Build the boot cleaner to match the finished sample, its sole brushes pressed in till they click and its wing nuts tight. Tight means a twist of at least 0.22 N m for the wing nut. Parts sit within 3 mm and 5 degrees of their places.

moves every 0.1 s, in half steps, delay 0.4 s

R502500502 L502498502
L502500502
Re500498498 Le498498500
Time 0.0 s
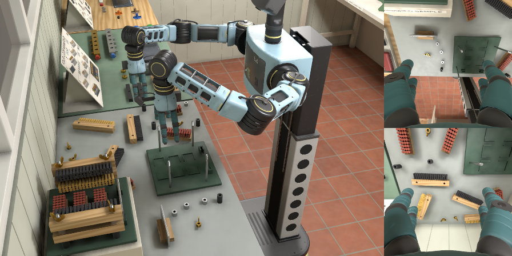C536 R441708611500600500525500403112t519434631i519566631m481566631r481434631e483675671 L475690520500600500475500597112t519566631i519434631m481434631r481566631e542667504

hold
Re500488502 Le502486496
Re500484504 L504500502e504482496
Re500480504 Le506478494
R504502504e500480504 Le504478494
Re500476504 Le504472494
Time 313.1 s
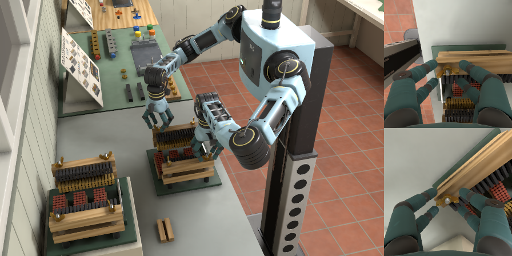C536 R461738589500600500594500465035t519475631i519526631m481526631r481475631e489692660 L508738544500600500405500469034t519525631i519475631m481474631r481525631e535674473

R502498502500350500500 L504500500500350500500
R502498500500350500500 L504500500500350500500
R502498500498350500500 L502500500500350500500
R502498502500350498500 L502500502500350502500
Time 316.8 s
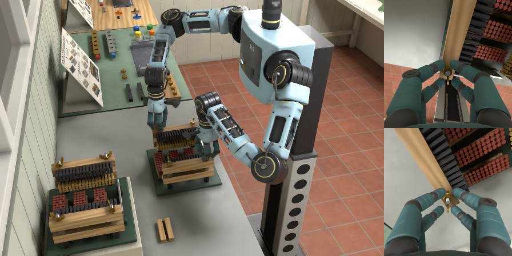C536 R461738589500600500475500403009t519490631i519515631m481512631r481486631e477661661 L507738544500600500457499590005t518510631i519489631m481488631r481513631e553703486

R502500500500642500500i500496500r500504500 L500500500500642500500t500488493i500522489m500517491r500482491
R502500502500644502500i500495500r500505500 L502500500500644500500t500481488i500533480m500527482r500471482
R502500502500644502500t500505498i500495498m500492497r500506498 L502500500500644500500t500479486i500535476m500529479r500469479
R502500502500644502500t500514494i500483491m500479490r500517491 L502498500500644500500i500534477
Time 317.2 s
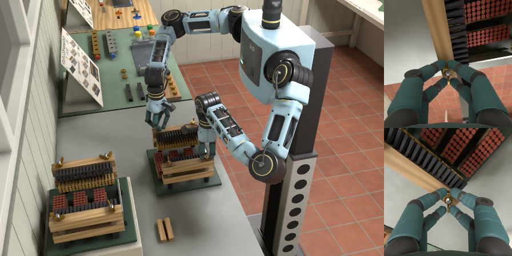C536 R461738589500600500430500428003t519491631i519510631m481510632r481490631e477662661 L508738544500600500507500600001t518506632i519488632m481493631r481511631e551700483

R502500502500644500500t500521489i500473483m500468481r500527482 L500498500500644500500m500528480
R502498502500644500500t500522487i500470478m500466477r500530478e502508500 L500498500500644500500
R502498502500644500500 L500498500500644500500
R502498502500644502500i500470479 L500498500500644500500
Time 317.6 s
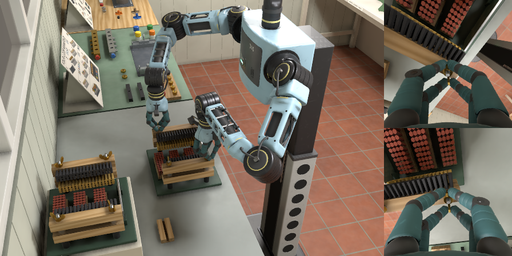C536 R461738589500600500400500493001t519490631i519507631m481512632r481494631e477665662 L508739544500600500572500569000t519505630i519491631m481495630r481509630e546694479

R502498502500644502500m500468478 L500498500500644500500
R504498502500644502500 L500498500500644500500e478466490
R504498502500644500500 L500498500500644500500
R504498502500644500500 L500498500500644502500
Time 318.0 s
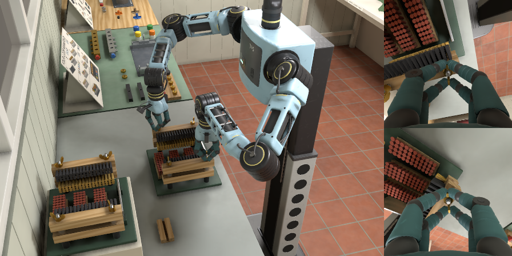C536 R461738589500600500436500577000t519493630i519506630m481509631r481495630e478666662 L508739544500600500598500481000t519505630i519491631m481495630r481509630e543689477

R504498502500644500500 L500498500500644502500
R504498502500644502500e504510502 L500498500498644502500
R504498502500644502500 L500498500498644502500
R504498502500644500500 L500498502498644500500
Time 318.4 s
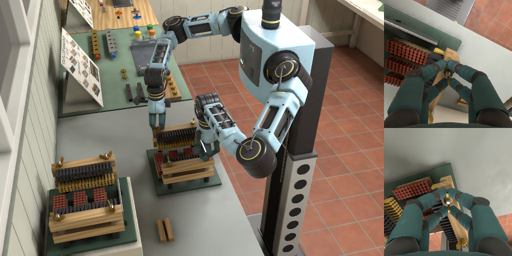C536 R461738589500600500515500599000t519492630i519506630m481509631r481495630e479669662 L508739544500600500551500414000t519505630i519491631m481495630r481509630e540684475

R504498500500644500500 L500498502500646500500
R504498500500644500500 L500498502500646500500
R504498500500644500500 L500498502500644502500
R504498500500644500500 L500498502500644502500e482470500
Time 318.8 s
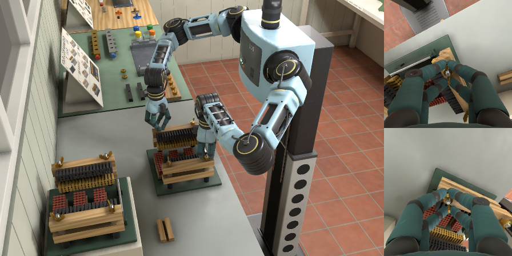C536 R461739589500600500584500555000t519492630i519506630m481509631r481495630e480671663 L508739544500600500470500405000t519505630i519491631m481495630r481509630e538679474

R504498500500644500500 L500498502500644502500
R504498500500644500500e504514496 L500498502500644502500
R504498500500644500500 L500498502500644502500
R504498500500640500500 L500498502500642502500
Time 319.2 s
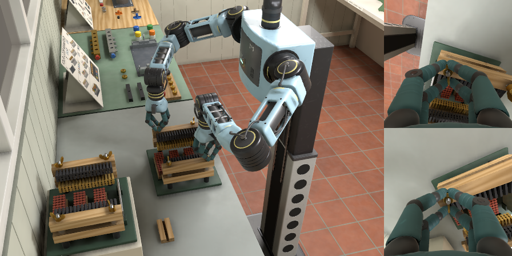C536 R461739589500600500599500484000t519492630i519506630m481509631r481495630e481674663 L508739544500600500413500450000t519505630i519491631m481495630r481509630e536675474

R504498500500620500500 L502498502500622502500
R504498498500594500500e514536492 L502498502500596500500
R504496494500576500500e550602472 L502498502500578500500t500480488i500533477
R502496496500568500500e588650446 L502498502500570500500
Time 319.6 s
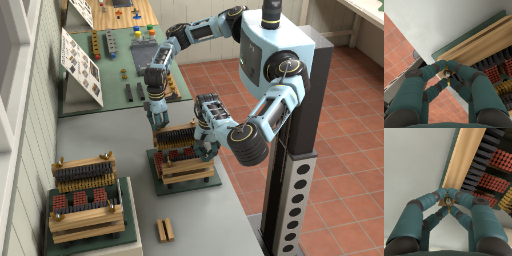C536 R461739589500600500544500410000t519493630i519506630m481509631r481495630e482677663 L508739544500600500409500541000t519505630i519491631m481495630r481508630e533671473

R504498500500552500500e586634444 L502498500500552502500
R504500502500532500500
hold
L502498500500502500500
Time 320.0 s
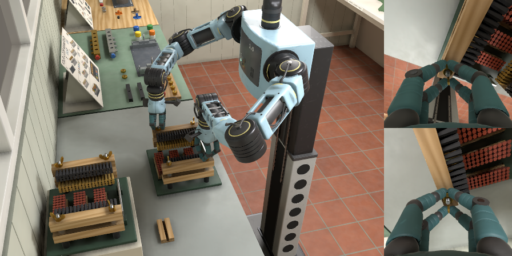C536 R461739589500600500490500400000t519492630i519506630m481508631r481494631e485684662 L508739544500600500446500584000t519505630i519491631m481495630r481508630e532668474

hold
hold
Rt500513494i500481489m500479489r500519489 Lt500487494i500522488m500518490r500481490
R504498500500496500500t500502499i500497498m500496498r500504498 L502496500500496500500t500498499i500504498m500503498r500497498
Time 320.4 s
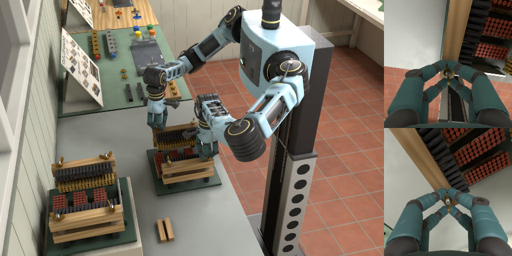C536 R461739589500600500472500404000t518492630i519506630m481508631r481494630e496701655 L508739544500600500462500592000t519505630i519491631m481495630r481508630e531667474

R504498500500484500500t500498500i500502500m500502500r500498500 L502496500500484500500t500502500i500498500m500498500r500502500
R504498500500464500500t500496500i500503500m500504500r500496500 L502496500500464500500t500503500i500496500m500497500r500503500
R502498500500426500500t500492500i500508500m500508500r500491500 L502496500500426500500t500508500i500492500m500493500r500508500
R502496500500390500500t500485501i500518500m500516500r500481500 L502498502500390500500t500518500i500485500m500482500r500516501
R500496502500364500500i500519499m500513500r500481499 L502498502500364500500t500520499m500480500r500513501
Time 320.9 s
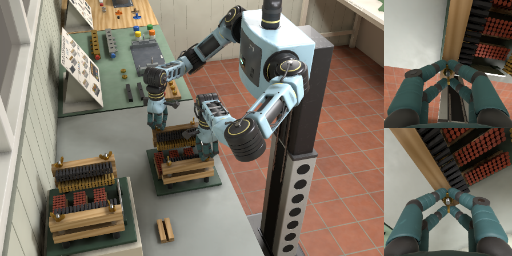C536 R461739589500600500473500404000t518491631i519507631m481509631r481493631e496701655 L508739544500600500461500592000t519506631i519490631m481493630r481510630e531667474

R500496502500354500500t500492500i500511500r500488499 L502500502500354500500t500512500m500487500
R500498502500350498500i500503500r500497500 L502500500500350500500t500502500m500496500e510520500
R502498502500350498500r500502501 L502500500500350500500m500501500
R502498502500350498500 L502498500500350500500m500502500
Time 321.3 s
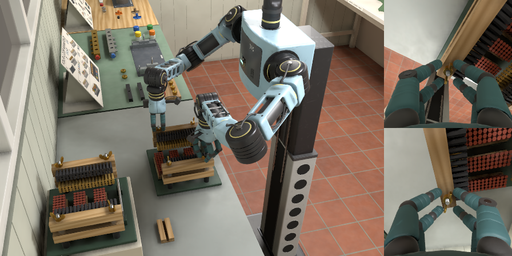C536 R461738589500600500518500402024t518480631i519520631m481520631r481480631e494698657 L508738544500600500424500565024t519520631i519480631m481481631r481520631e532668473

R502498502500350500500i500499500r500502500 L502500502500350500500t500499500
R502500500500350500500 L502500502500350500500
R502500500500350500500 L502500500500348500500
R502498500500350500500 L502498500500348500500
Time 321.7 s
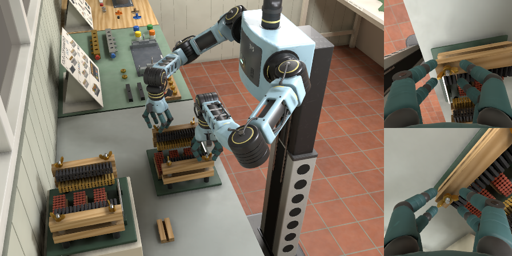C536 R461738589500600500587500451036t518475631i519526631m481525631r481473631e489692660 L507738544500600500401500484036t519526631i519474631m481473631r481525631e534672473

R502498502500350498500 L502498500500350500500
R502498502500350500500 L502500502500350500500
R502498502500350498500 L502500502500350502500e512522504
R502498502500350500500 L502500500500350502500
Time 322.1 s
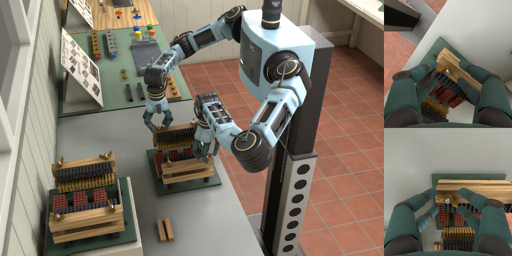C536 R461738589500600501593500536035t518475631i519526631m481525631r481475631e486687661 L507738544500600500450500414036t519526631i519474631m481474631r481525631e536677474

R502498500498350498500 L502498500500350502500
R502498500498350500500 L502500500502350500500
R502498500500350500500 L502500502502350500500
R502500502500350500500 L502500502500350500500
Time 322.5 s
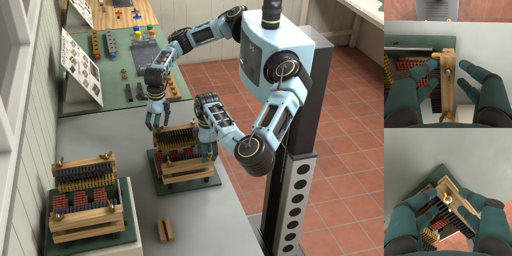C536 R461738589500600501532499595035t518475631i519526631m481525631r481475631e484682662 L507738544500600500535500406036t519526631i519474631m481474631r481525631e539682475

R502498502500350500500 L502500502500350500500
R502498502500350498500 L504500500500350500500e518528512
R502498500500350498500 L502500500500350502500
R502500500500350498500 L502498500500350500500
